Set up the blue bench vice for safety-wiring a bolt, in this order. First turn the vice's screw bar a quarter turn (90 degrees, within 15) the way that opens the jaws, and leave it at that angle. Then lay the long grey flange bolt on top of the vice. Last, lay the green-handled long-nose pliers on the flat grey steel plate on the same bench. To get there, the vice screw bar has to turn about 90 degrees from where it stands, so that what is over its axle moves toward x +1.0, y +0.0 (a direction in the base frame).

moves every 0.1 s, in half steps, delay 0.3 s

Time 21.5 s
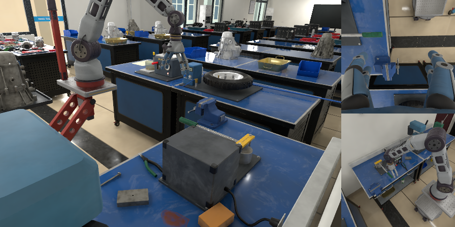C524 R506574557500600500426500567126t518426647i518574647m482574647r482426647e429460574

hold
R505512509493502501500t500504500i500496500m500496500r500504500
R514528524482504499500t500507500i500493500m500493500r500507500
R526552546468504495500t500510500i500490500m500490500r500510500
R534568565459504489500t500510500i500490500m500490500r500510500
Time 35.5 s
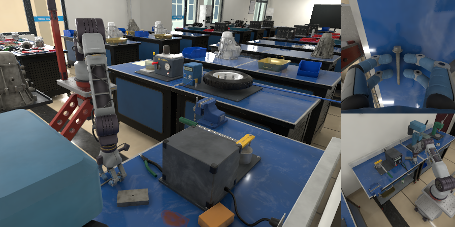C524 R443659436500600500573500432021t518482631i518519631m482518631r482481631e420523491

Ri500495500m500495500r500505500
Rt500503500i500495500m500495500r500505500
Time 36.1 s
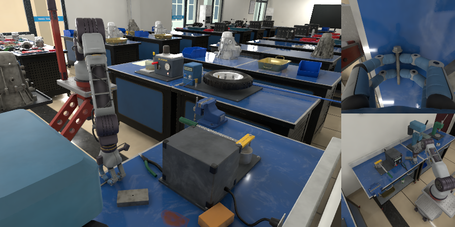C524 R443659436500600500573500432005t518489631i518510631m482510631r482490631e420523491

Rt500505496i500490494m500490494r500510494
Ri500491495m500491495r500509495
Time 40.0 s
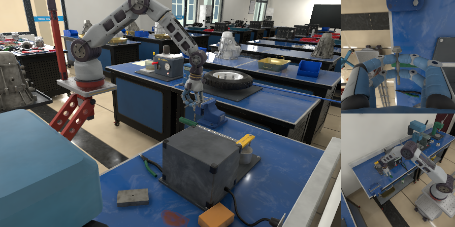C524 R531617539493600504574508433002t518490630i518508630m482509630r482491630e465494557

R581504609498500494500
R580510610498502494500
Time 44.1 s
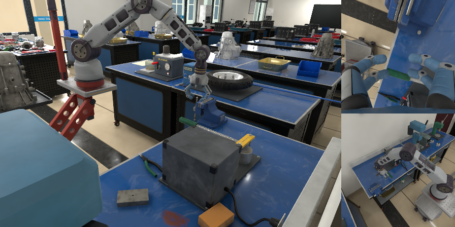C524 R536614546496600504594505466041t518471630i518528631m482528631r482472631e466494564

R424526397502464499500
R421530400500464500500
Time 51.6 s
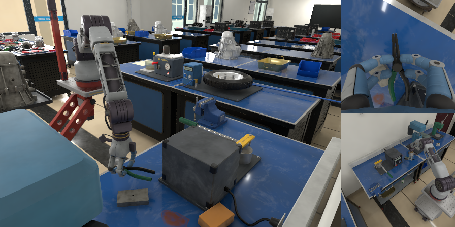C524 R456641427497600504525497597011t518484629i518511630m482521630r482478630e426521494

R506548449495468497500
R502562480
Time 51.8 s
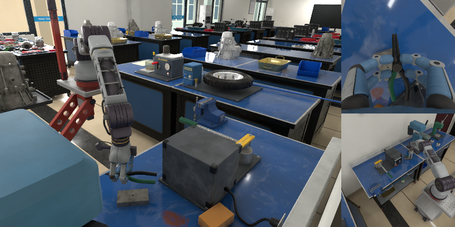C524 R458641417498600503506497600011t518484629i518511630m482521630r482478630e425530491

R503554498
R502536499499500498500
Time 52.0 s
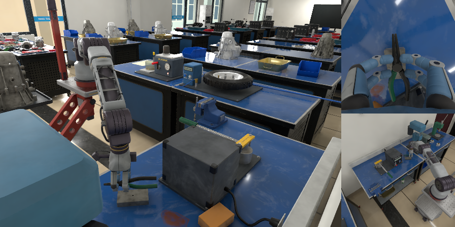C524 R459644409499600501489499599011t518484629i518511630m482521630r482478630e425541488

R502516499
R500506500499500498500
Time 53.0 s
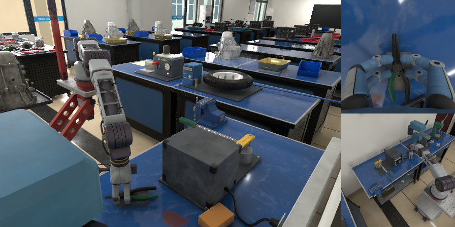C524 R459654408500600500487500599011t518484630i518511630m482521630r482478630e425553487

Rt500499500i500501500m500501500r500499500
Rt500494501i500505500m500505500r500495500
Rt500491501i500513500m500509500r500492500
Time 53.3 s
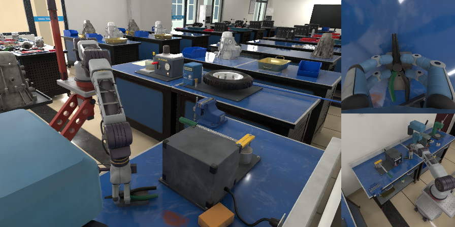C524 R459654408500600500487500599014t518482629i518513630m482522630r482476630e425553487

Rt500493501i500513500m500506500r500494500
Rm500502500r500498500
Rm500498500r500501500
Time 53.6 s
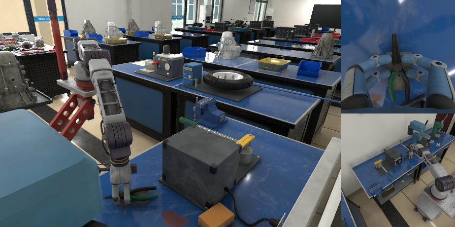C524 R459654408500600500487500599020t518479630i518515630m482525630r482474630e425553487

Rr500502500
Rm500498500r500503500
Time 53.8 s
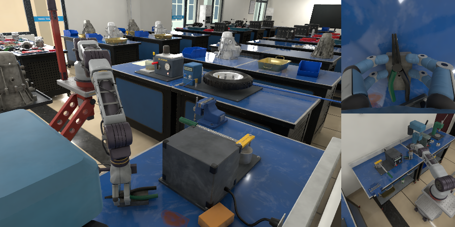C524 R459654408500600500487500599034t518474631i518524630m482529630r482470630e425553487

Rr500503500
hold
hold
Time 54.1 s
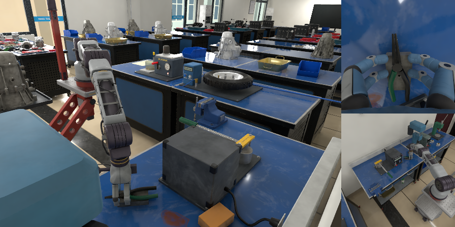C524 R459654408500600500487500599037t518474631i518526630m482527630r482472630e425553487

R500480500
R498454504
R492426516
R486412534
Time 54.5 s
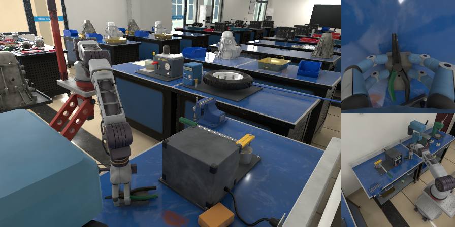C524 R459654408500600500487500599037t518474631i518527630m482527630r482473630e425553487

R478406550
R474414561
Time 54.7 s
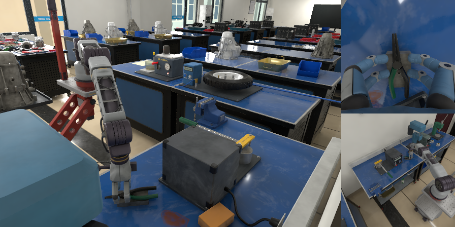C524 R459650408500600500487500599037t518474631i518527630m482527630r482474630e425549488

R477434554
R484456538
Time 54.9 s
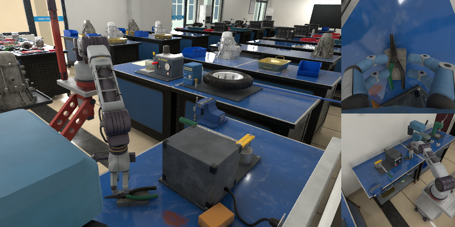C524 R458641411500600499487501599037t518474631i518527630m482527630r482474630e424536489

R492478519
hold
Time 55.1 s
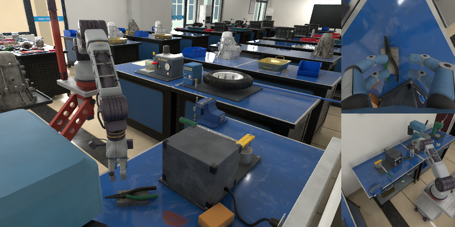C524 R455632417500600499487501599037t518474631i518527630m482527630r482474630e422522492

hold
hold
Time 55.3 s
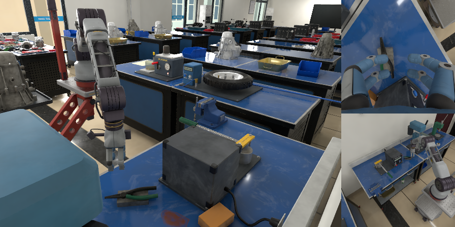C524 R453627421500600499487501599037t518474631i518527630m482527630r482474630e421514495

hold
hold
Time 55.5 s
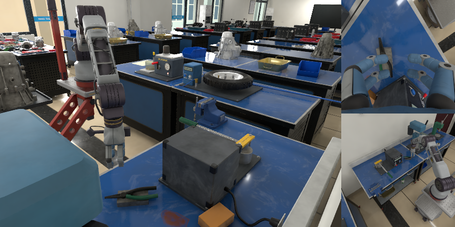C524 R453626422500600499487501599037t518474631i518527630m482527630r482474630e421512496

hold
hold
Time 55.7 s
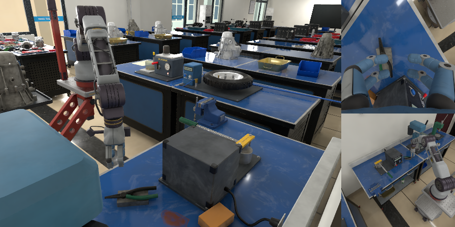C524 R453626422500600500487500599037t518474631i518527630m482527630r482474630e421513495

hold
hold
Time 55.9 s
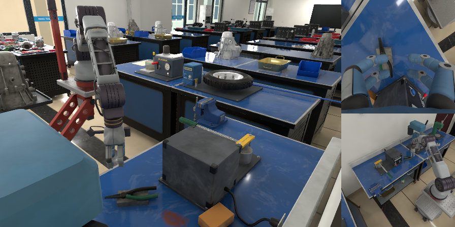C524 R453626422500600500487500599037t518474631i518527630m482527630r482474630e421513495

hold
hold
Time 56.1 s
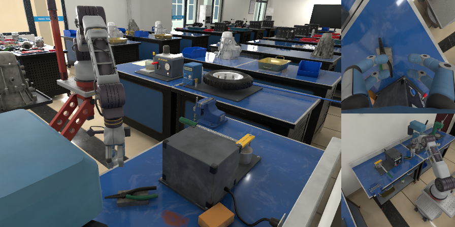C524 R453626422500600500487500599037t518474631i518527630m482527630r482474630e421513495

hold
hold
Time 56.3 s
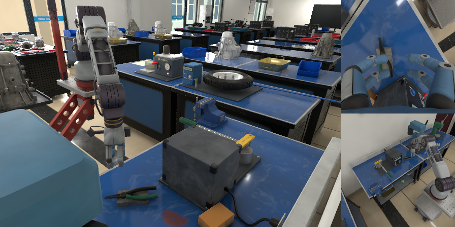C524 R453626422500600500487500599037t518474631i518527630m482527630r482474630e421513495

done
